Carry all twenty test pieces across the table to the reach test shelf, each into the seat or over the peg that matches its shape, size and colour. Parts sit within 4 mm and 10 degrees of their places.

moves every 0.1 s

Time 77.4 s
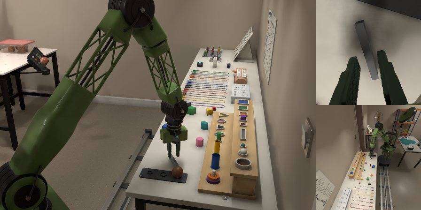C523 R521701576502600499404502471027e482534545

R501516500
R500512500
R499508500
R500505500
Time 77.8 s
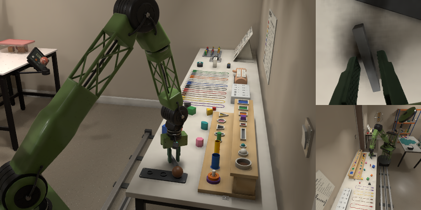C523 R521707576502600499404502471027e485538548

hold
hold
R500499500500500500479
R500500500
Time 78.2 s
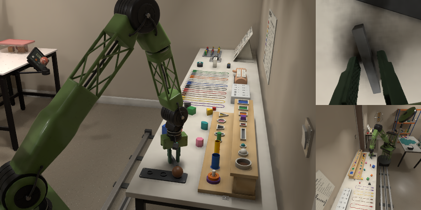C523 R521707576502600499404502471024e485538548

hold
hold
hold
hold
